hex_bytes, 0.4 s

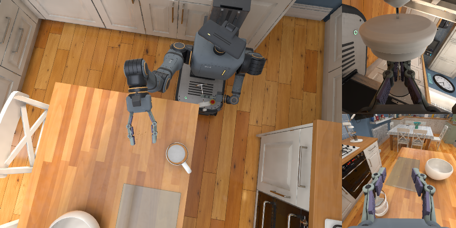R -90 725 45, 9 26 -96, -100 0 -10, 58. L 248 1597 421, -95 25 18, -29 -92 -25, 4. Camera 2062, 0 98 18, 100 0 0

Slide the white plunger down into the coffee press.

8008008008008008007398468617C97F28219F3FFF
